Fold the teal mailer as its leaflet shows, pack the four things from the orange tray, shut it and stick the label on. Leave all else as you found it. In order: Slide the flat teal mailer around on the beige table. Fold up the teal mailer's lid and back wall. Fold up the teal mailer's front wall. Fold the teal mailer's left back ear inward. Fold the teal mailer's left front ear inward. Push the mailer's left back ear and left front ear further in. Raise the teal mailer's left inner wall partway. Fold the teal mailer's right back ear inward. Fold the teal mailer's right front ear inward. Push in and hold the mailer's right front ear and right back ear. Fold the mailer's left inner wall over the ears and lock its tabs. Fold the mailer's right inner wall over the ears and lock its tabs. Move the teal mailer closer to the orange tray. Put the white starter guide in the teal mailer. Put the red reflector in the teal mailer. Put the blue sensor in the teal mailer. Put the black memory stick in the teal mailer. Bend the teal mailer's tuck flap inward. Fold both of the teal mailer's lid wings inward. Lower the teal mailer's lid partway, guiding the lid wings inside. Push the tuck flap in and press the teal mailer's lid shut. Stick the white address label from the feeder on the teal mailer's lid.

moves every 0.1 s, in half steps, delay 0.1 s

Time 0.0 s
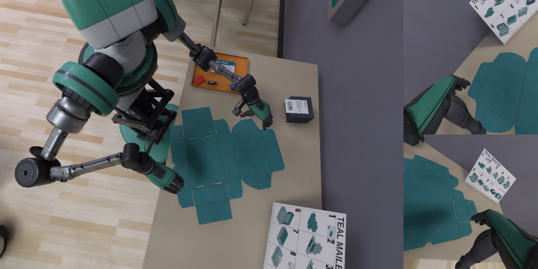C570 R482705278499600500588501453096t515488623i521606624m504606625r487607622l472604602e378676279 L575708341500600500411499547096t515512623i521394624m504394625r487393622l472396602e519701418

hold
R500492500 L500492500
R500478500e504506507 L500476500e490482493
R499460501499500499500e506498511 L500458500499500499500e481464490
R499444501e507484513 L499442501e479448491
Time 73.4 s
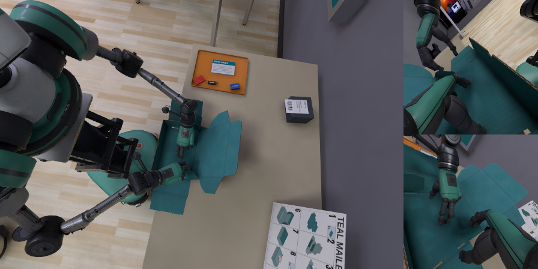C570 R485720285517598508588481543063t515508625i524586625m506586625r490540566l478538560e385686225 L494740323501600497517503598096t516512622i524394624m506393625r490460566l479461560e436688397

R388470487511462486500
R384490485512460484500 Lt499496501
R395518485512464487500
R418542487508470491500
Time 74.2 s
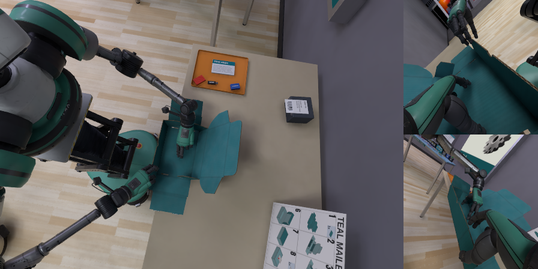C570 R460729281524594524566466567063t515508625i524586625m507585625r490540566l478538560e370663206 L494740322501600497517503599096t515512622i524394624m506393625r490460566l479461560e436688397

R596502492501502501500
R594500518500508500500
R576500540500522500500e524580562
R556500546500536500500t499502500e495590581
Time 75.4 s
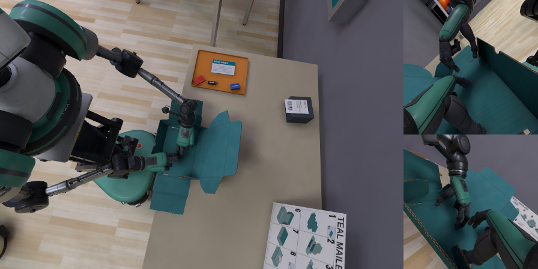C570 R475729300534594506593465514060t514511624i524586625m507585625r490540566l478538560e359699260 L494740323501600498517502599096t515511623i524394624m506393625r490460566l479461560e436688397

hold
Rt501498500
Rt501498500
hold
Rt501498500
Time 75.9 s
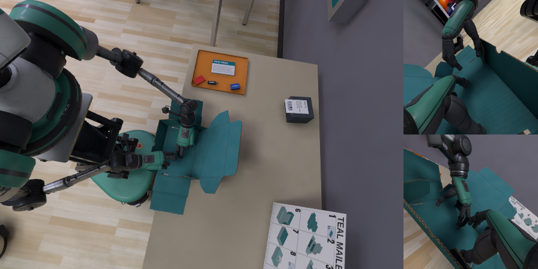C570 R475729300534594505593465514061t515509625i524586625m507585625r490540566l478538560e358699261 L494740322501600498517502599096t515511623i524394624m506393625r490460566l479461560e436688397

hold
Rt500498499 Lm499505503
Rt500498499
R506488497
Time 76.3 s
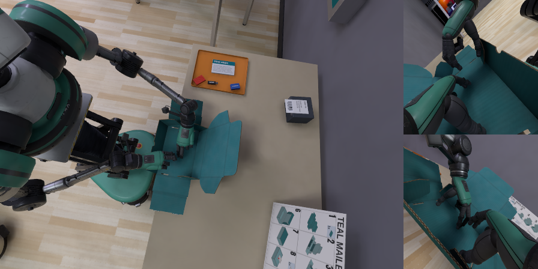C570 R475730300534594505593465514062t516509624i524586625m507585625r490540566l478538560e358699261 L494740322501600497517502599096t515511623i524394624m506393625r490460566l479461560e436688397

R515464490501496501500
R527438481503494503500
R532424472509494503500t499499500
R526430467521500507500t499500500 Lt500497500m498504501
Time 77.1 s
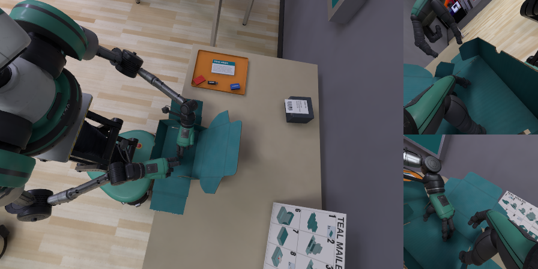C570 R480712291526590535596473499063t515508625i524586625m507585625r490540566l478538560e366698250 L494740322501600497517502599096t515511622i524394624m506393625r490460566l479461560e436688397

R503496459557510516500 Lm498505502
R506500467558508512500
R511508477558504506500
R515514487557498502500
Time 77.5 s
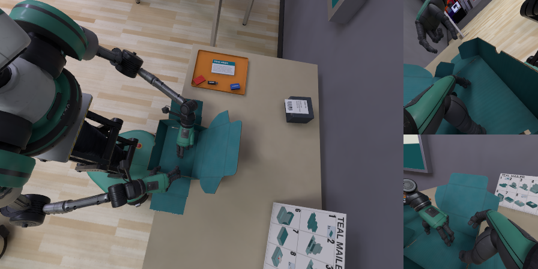C570 R480711285522575562597483486062t515508625i524586625m507585625r490540566l478538560e364697246 L494740322501600497517503598096t515512622i524394624m506394625r490460566l479461560e436688397

R517520494555494498500e506500497
R517520497549494495500
R514516500539496494500
R513510501527498495500
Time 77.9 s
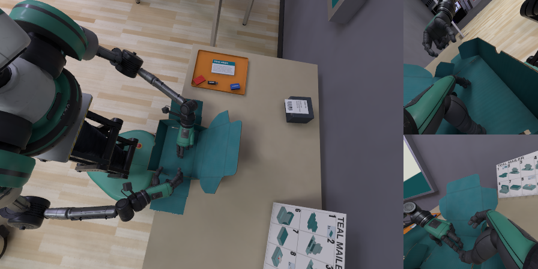C570 R483713285521548585598486484062t515508625i524586625m507585625r490540566l478538560e366697247 L494740322501600497517502598096t515512622i524394624m506394625r490460566l479461560e436688397

hold
hold
hold
hold
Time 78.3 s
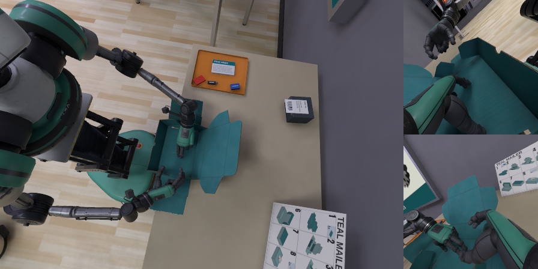C570 R484714286521540589598486483062t515508625i524586625m507585625r490540566l478538560e366698249 L494740322501600497517502598096t515512622i524394624m506394625r490460566l479461560e436688397

hold
R501502501
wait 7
Lm499504502
hold
Lt501496501
hold
hold
hold
hold
hold
Lm498504502
Lt500496501
hold
hold
R501512501507498498500t500498500i500502500m500502500
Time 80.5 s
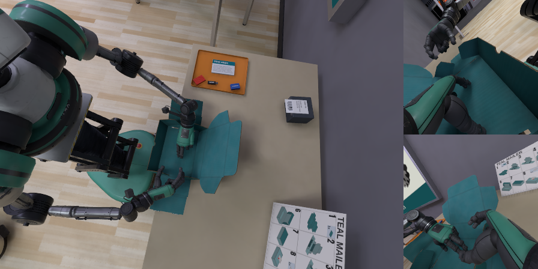C570 R483714286521540589598486483062t515508625i524586625m507585625r490540566l478538560e366698249 L494740322501600497517502598096t515511622i524394624m506394625r490460566l479461560e436688397

R501522501513498498500t500492500i500507500m500508500
R501528501511498500500t500487500i500513500m500513500
R503526500506500500500t500484499i500516500m500517500
Rt500487498i500513499m500514500
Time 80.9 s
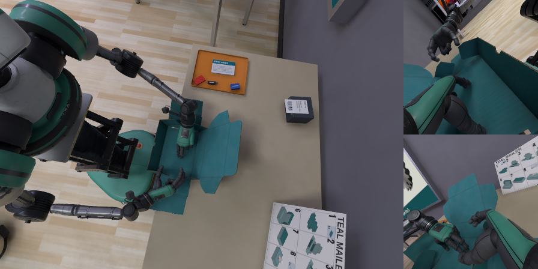C570 R483718286520534592598486484082t515498625i524596626m507595626r490540566l478538560e367699252 L494740322501600497517502599096t515511622i524394624m506394625r490460566l479461560e436688397

R501508499
hold
hold
hold
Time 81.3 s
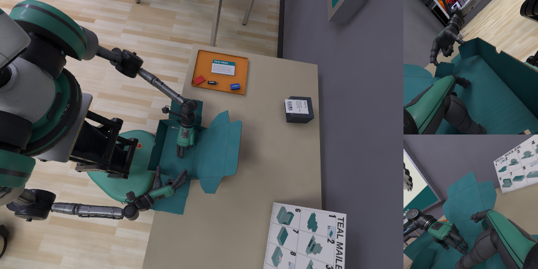C570 R483719286521534592598486483096t515488623i524605624m507606626r490540566l478538560e367699252 L494740322501600497517502599096t515511622i524394624m506394625r490460566l479461560e436688397

hold
hold
R504500499
hold
hold
R504502499
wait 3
R501508499t500510501i500492501m499494500
R501512499t500516501i500487501m499489500
R501516499t500515501i500487501m500489500
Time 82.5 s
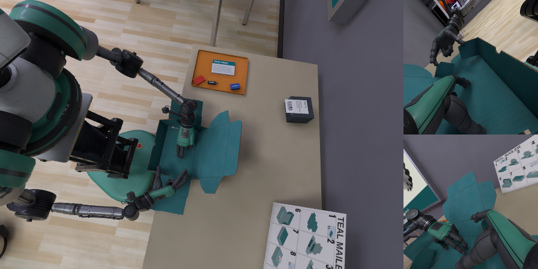C570 R483720286521534592598486483094t515493624i524601625m506603626r490540566l478538560e367699252 L494740322501600497517502598096t515511622i524394624m506394625r490460566l479461560e436688397

R503514500t500513500i500489500m500489500
R503514500t499513500i500489500m500489500
R503514500t499507500i500490500m500488500
R501516499t498506500i500491500m500488500
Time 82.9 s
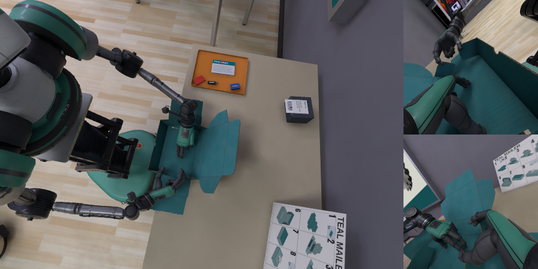C570 R483722286521534592598486483060t517512624i524585626m507589626r490540566l478538560e368699253 L494740322501600497517502599096t515511622i524394624m506393625r490460566l479461560e436688397

R501518499i500495500m499495500
R503522500i500497500m499495500 Lm498505502
R503522500t497512498i499492499m499493499r500500499l501501499
R501522499t498523494i499486498m498486497r500500497l501500497
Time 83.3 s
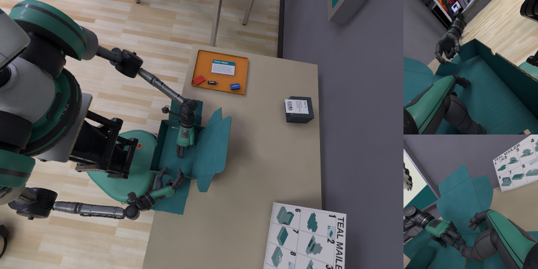C570 R483723286521534592597485483040t520522624i524577626m508577625r490540566l479539560e368699254 L494740322501600497517502599096t515511622i524394624m506393625r490460566l479461560e436688397

R501522499t497517495i499489498m498490497
Rt497502499i500498499m499498499r500500497l501500497
Rt498490503i500505501m499507502r500500497l501501497 Lt501497501
Rt497486504i500507501m499509503 Lm499505502
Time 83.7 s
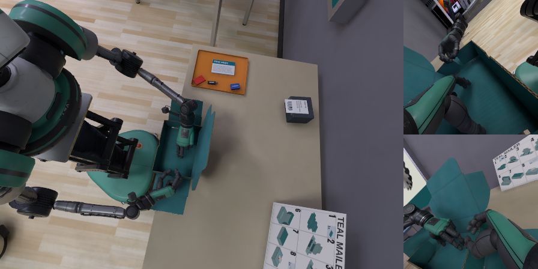C570 R483725286521534592597485483013t518538620i523568624m507565622r490540563l479539557e368700254 L494740322501600497517502598096t515511622i524394624m506393625r490460566l479461560e436688397

Rt497486503i500505501m499509503r500500497l500500498 Lt502497501
R503512500t497487502i500504500m499507502l500500498
Rm499506501r500501499l500501499
R501510501503500503500t496489502i500502501m499505501l500501500
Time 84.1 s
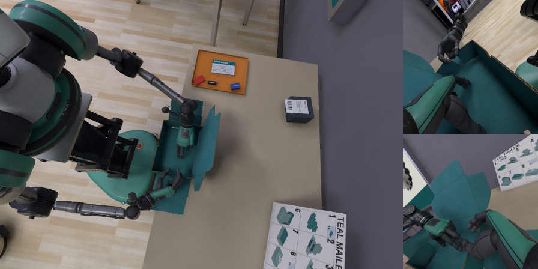C570 R483724286521534592597485483029t520529623i523574625m508572624r490540560l479539554e368699254 L494740322501600497517503598096t515511623i524394624m506394625r490460566l479461560e436688397

R503490500510498504500t495483503i501508502m499511502r500501501l500500501 Lm499504502
R501470499516498507500t495470502i500517502m500523502r500500502l500499504
R503470500516498504500t496468500i500525500m499528501
R503486500510498501500t499474497i500523497m499523499r500500502l500500503
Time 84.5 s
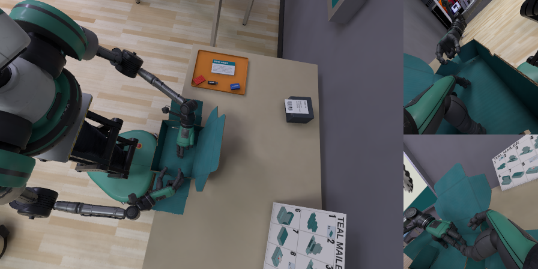C570 R483720286520529594598488483066t516507626i524587627m507589627r490541561l479539556e368699253 L495740322501600497517503598096t516511623i524394624m507394625r490460566l479461560e436688397

R503506500t500486497i500513497r500500502l500500502
R504516499501500501500i500506498l500500502
R503522500r500500502 Lt501497500
R503520500i500501500r500500502
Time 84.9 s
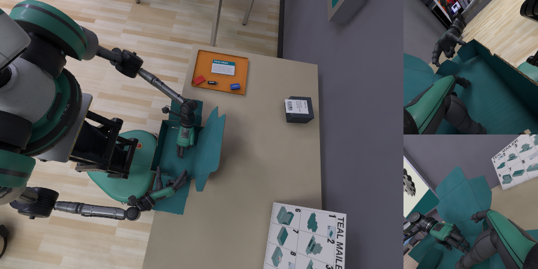C570 R483721286519526595598489483096t515488623i524605624m506606626r491541563l478539559e369700254 L495740322501600497517503598096t516511623i524394624m507394625r490460566l479461560e436688397

R501514499
Rr500500502 Lm498505501
Lt501496501
R503504500t497499500
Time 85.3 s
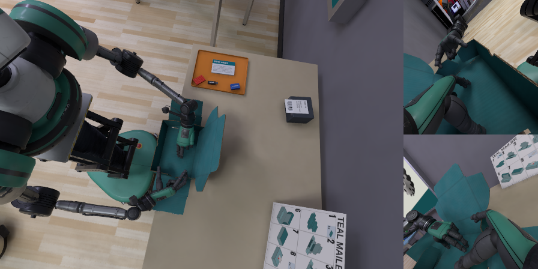C570 R483723286519526595598489483096t517488623i524606624m507607625r491541566l478539559e369700255 L494740322501600498517502598096t515511622i524394624m506393625r490460566l479461560e436688397

hold
Rt496500500
Rt498510502i500495502m500495500
R501508499t499514501i500490501m500489500
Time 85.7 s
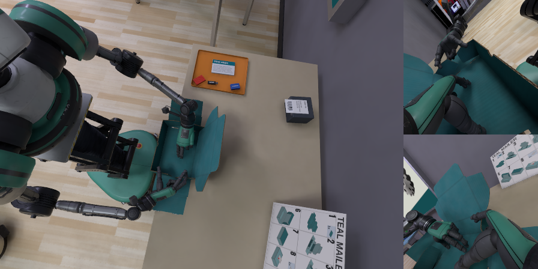C570 R483723286519526595598489483096t516488623i524606624m507607625r491541566l478539559e369700255 L494740322501600498517502598096t515512622i524394624m506394625r490460566l479461560e436688397

R501512499t499508501i500489501m500488500 Lm499505502
R503514500t499503500i500491500m499490500 Lm499505503
R503514500t498502500i500497500
R501516501t497506500
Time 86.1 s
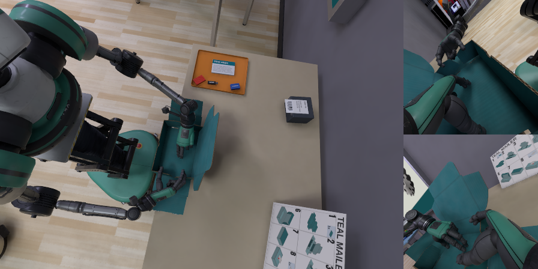C570 R483724286519526595598489483079t518500625i523593626m508594625r491541566l478539559e370700255 L494740322501600498517502598096t515511622i524394624m506393625r490460566l479461560e436688397

R500516500t497523499i500491500m498491499r499500498l501500498
R501516499t498537495i499481500m498482498r499500497
R503516500t498531495i499482500m498483498l501500497 Lt501496501
Rt498509498i500493500m498495500r500500497
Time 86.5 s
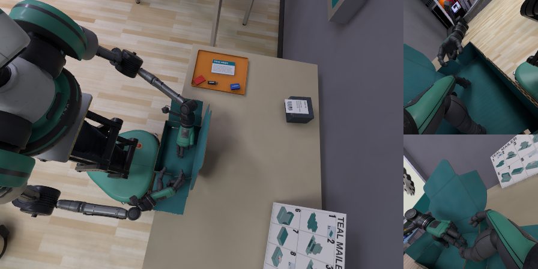C570 R483725286519526595598488483037t518528623i523580626m508579624r490540564l479539558e370700256 L494740322501600497517503599096t515511622i524394624m506394626r490460566l479461560e436688397

Rt498487502i500505500m499507501r500500497l501500498
Rt497479504i501510500m499511502l501500498
Rt497479503i500510500m499511502r500500497l500500498
Rt497484501i500507500m498508501l500500498
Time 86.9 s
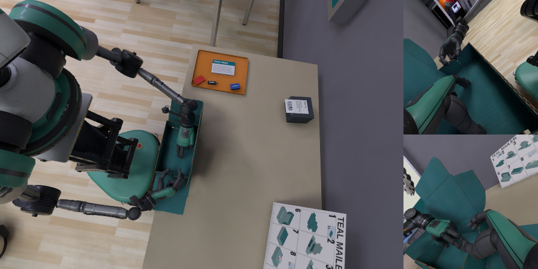C570 R483726286519526595598488483044t518523625i523583626m508581625r490540561l479539555e370700256 L494740322501600497517503599096t515511622i524394624m506394626r490460566l479461560e436688397

Rt497488500i500504500m498506500 Lm499505501
R501512499t496492500i501500500m498502500r500501500
R501516499t495499499i501498499m498495500r500500507l500500506
Ri500492499m498495500
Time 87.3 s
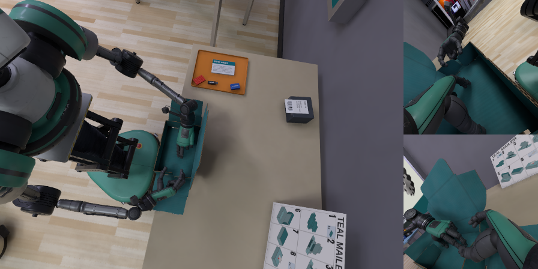C570 R483725286519526595598488483057t520515625i524587626m508586625r490540560l479539554e370700256 L494740322501600498517502599096t515511622i524394624m506393625r490460566l479461560e436688397

Ri500496499m498495500
Ri500495500m498497500
Rt495502500 Lm499505502
Rt495508499i500494500m498495499r500500497l500500498
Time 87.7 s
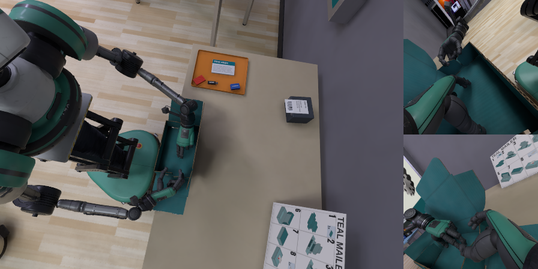C570 R483726286519526595598488483044t521520624i524580625m508578625r490540566l479539560e370700256 L494740322501600498517502599096t515511622i524394624m506393625r490460566l479461560e436688397

Rt495508499i499494500m498495499l501500497 Lt500496501
Rt496503499m498497500r500500497
Rt496499500i500498500m499500501r500500497l501501497
Rt496497500r500500497 Lt501496501m499505503
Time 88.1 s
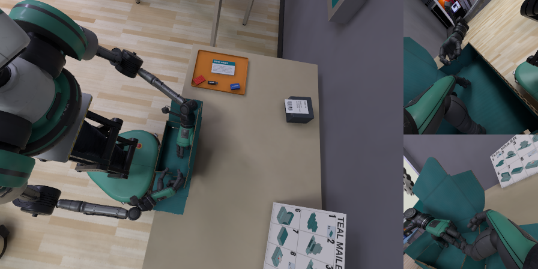C570 R483726286519526595598488483034t520526623i523575625m508575624r490540563l479539557e370700256 L494740322501600498517502599096t515511622i524394624m506393625r490460566l479461560e436688397

Rt496495500i500501500m499501500r500500497l500500498
Rt496494500i500502500r500501498l500500498
Rt496494501m498502500l500500499
Rt496494501i500502500r500501501l500500501
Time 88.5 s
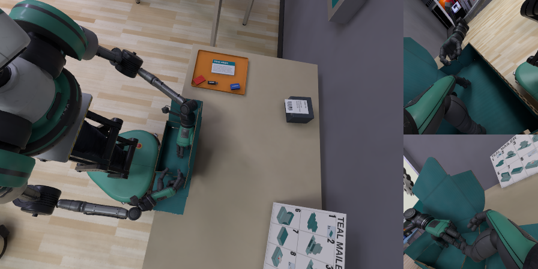C570 R483726286519526595598488483038t519523624i523576625m508575624r490541560l479540554e370700256 L494740322501600497517503599096t515511622i524394624m506394626r490460566l479461560e436688397

Rt496494501r500500502l500500502
Rt496494500r500500503l500499503
Lm499505501
Rt496494500r500500502
Rm499503501l501500501
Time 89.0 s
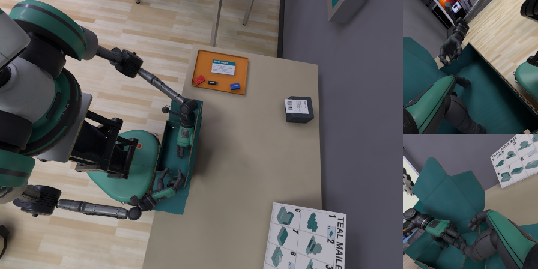C570 R483726286519526595598488483039t519522624i523577625m507575624r490541563l478539557e370700256 L494740322501600497517503599096t515511622i524394624m506394626r490460566l479461560e436688397

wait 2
Rr500500501l500500501
hold
Ri500501500 L500516503t500487503i500506501m500506501
L500500503t500483502i500512501m500511500
Rt495494501 L500474503t500481502i500514501m500513500
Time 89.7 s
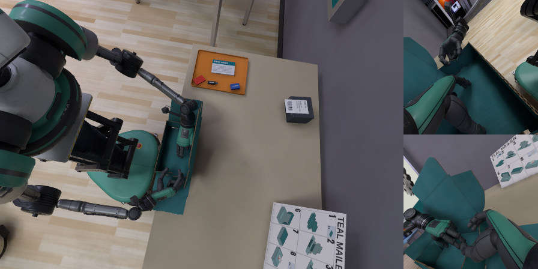C570 R483726286519526595598488483040t520522624i523578625m508576625r490541565l479539558e370700256 L494740323501600499517501599093t515506624i523401625m506395625r490460566l479461560e436688397

L500438500i500512500m500513500
L501406499t500497500i500504500m500511500
L501388504t500498500i500504500m500505500
L503384511i500504500m500505500
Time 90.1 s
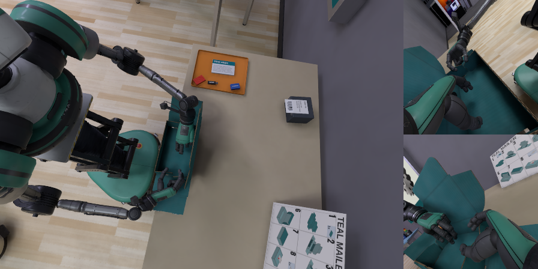C570 R483726286519526595598489483042t520520624i523578625m508576625r490541565l479539558e370700256 L494724323501600500517500599067t515493625i523411626m506411625r490460566l479461560e439685400

L506382517t500491500i500505500m500504500r500500499l500500499
L506392531t500501500i501500500m500501500r501500500
L511418561t500501500i501500500m500501500
L517446592l501500500
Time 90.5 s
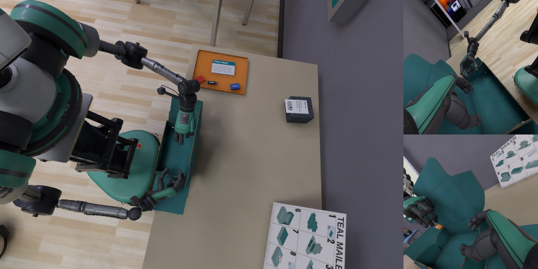C570 R483726286519526595598489483042t520520624i523578625m508576625r490541565l479539558e370700256 L495702329501600500517500599062t515491625i524414626m506414625r490460566l478461559e443679405

L521470611i500501500
L518484617497500503500
L509496620493500504500e463490559
L500502622489502503500r499500500
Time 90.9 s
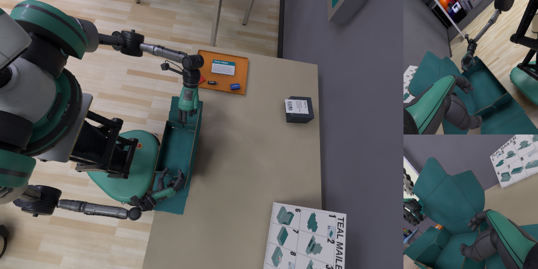C570 R483726286519526595598489483042t520520624i523578625m508576625r490541565l479539558e370700256 L498697352500600497516503599062t515491625i524415626m506414625r491460566l479461559e438676417

L491508622486502503500
L487510620483500506500
L485512622480500506500
L488520616477500506500
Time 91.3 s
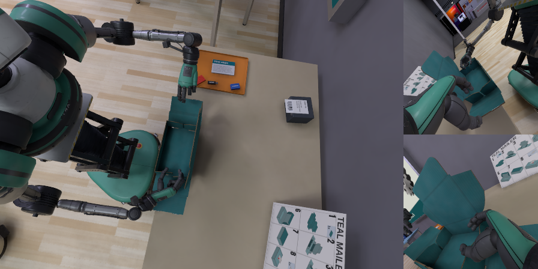C570 R483726286519526595598489483042t520520624i523578625m508577625r490541565l479539558e370700256 L495699377498599485517515597062t515491625i524415626m506414625r490460566l479461559e427674428

L495540601466500506500
L500560575455500509500
L509574539448500511500
L514576508452500509500
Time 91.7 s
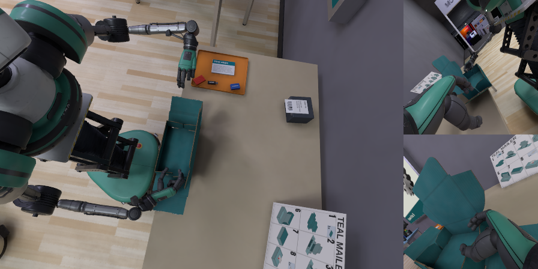C570 R483726286519526595598489483042t520520624i523578625m508577625r490541565l479539558e370700256 L494708392493590457515543589062t515492625i524415626m506414625r490460566l479461559e423676428

L514566491462502508500
L511546488473502505500
L505524491486500503500
hold
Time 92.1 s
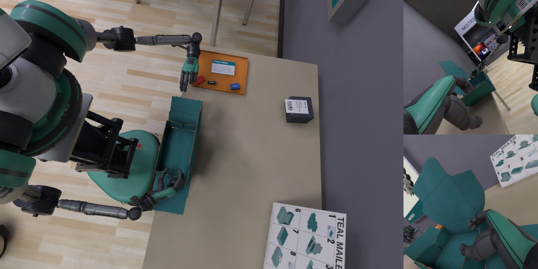C570 R483726286519526595598489483042t520520624i523578625m508577625r490541565l479539558e370700256 L496717390490579439514562577062t515492625i524415626m506414625r490460566l479461559e430679420

hold
hold
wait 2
L504502499
hold
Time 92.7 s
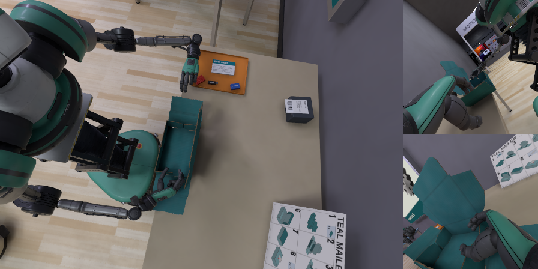C570 R483726286519526595598489483042t520520624i523578625m508577625r490541565l479539558e370700256 L496718389490579439513562578062t515492625i524415626m506414625r490460566l479461559e430679420

hold
L501500499
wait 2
R499510499500500497500
R499510499498500493500
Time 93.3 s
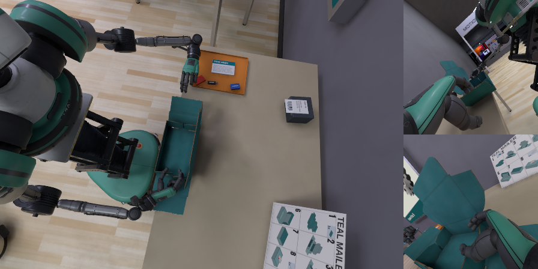C570 R483726286519526595598488483042t520520624i523578625m508577625r490541565l479539558e370700256 L496718389490579439513562578062t515492625i524415626m506414625r490460566l479461559e430679420

R500508500498500490500e500500503
R499508501500500492500e500500497
R499508501500500494500t494496500
hold
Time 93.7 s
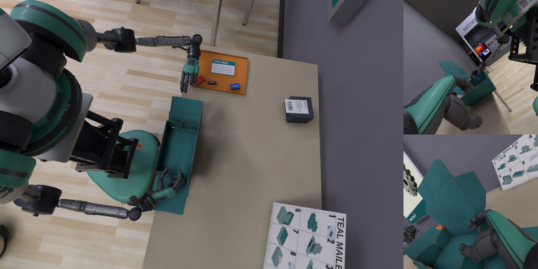C570 R483726286521525595597482483043t522520624i523578625m507578625r490541565l479539558e370700256 L496718389490579439513562578062t515492625i524415626m506414625r490460566l479461559e430679420

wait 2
Lt500503500i499497500m500499500r500500501
Lt500509501i499490501m500494501r500502512l500501504
Lt500516500i498487501m499487501r499492537l500499526
Lt500517498i498484498m498483500r496456554l497477546
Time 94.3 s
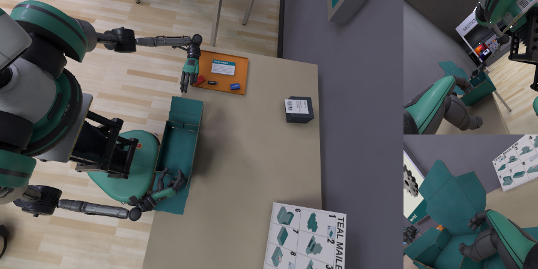C570 R483726286521525594597482483043t522520624i523578625m507578625r490541565l479539558e370700256 L496718389490579439513562578079t515500625i523405627m506408626r490462581l479463567e430679420

Lm498486499r498432541l491442540
Lt500506498i499494498l492436517
Lr501475500l495457498
Lt500501500r500491498l500483494
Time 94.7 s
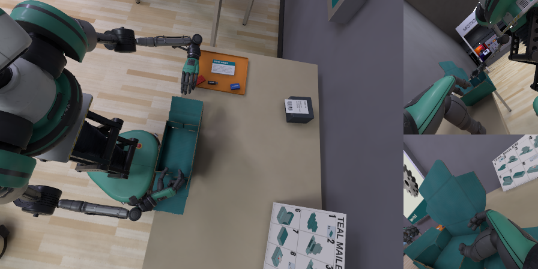C570 R483726286521525594597482483043t522520624i523578625m507578625r490541565l479539558e370700256 L496718389490579439513562578096t515512623i521397625m504395625r487398623l471405607e430679420

hold
L501502499t500494501i500502500m500502500r500501500l501502501
L501524490493500502500t500487501i500507501m500508500r500509500l501507504
L500552477486500503500t500487501i500512501m500513500r500512500
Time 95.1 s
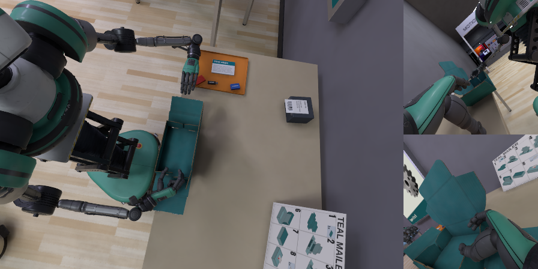C570 R483726286521525594597482483043t522520624i523578625m507578625r490541565l479539558e370700256 L496718389490579439513562577096t515509624i521397625m504395625r487396622l472398603e431680419

R500508500 L496562460480500503500t500487500i500509499m500512500r500512500l500508504
L496552449482498502500t500487500m500512500r500512500l500510503
L493524441484498502500t500488500i500507499m500512500r500512500l500511502
L490498435490500502500t500493500i500511500m500511500r500505500l500507501
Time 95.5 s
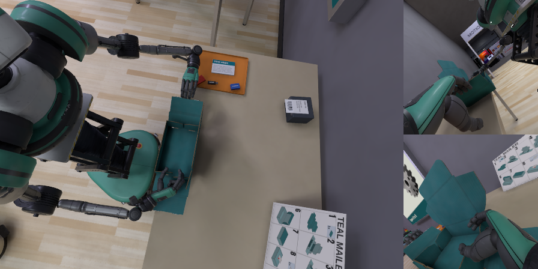C570 R484726286521525595597482483043t522520624i523578625m507578625r490541565l479539558e370700256 L496729381489570429511572569067t515492624i521409625m504411625r488412622l472410609e434683412

L489486431496502501500i500507500m500505500r500505500l500504500
L489488428500502500500t500499500i500505500m500503500r500503500l500502500
L489492425503500500500t500495500i500502500
L489492425t501486499i500507500m500504500
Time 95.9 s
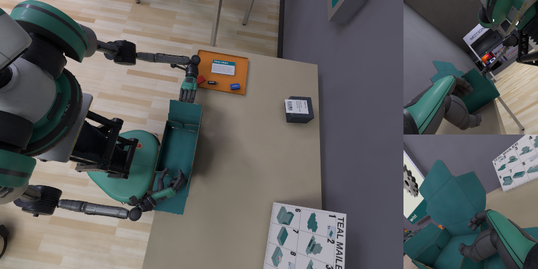C570 R484726286521525594597482483043t522520624i523578625m507578625r490541565l479539558e370700256 L493727367488568428512573567054t515487624i521418625m504419625r488418622l473417609e427688409

L487492427503500500500t500501500i500502500m500500501
L487490430t500504500m500499500e480514489
L490476438504500499500i500498500
L492460451507500498500m500497500
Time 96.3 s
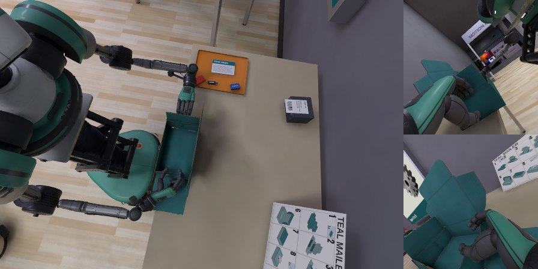C570 R484726286521525594597482483044t523519624i523578625m507578625r490541565l479539558e370700256 L491725353488570429512572569048t515485624i521422625m504422625r488419622l472417609e423691407

L494456463514500497500i500496500
R499508501 L494464472521500495500i500495501m500495501
Rt491498500r500500502l500500501 L494488472524500495500i500493501
Rt489498500 L494512466521500498500i500492501m500494501
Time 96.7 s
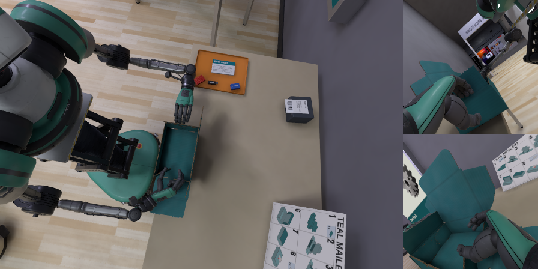C570 R483726286521525595597483484047t525517624i523578625m506578625r490541565l479539558e370700256 L490717347490578438513563576048t515486624i521424625m504422625r488419622l472417609e421691409

Rt487497500 L498530473i500492501m500495501
Rt486498500 L500536486500500500500
Rt484498499 L501540499489500500500i500495500
Rt482498499 L501544504480500503500m499502500
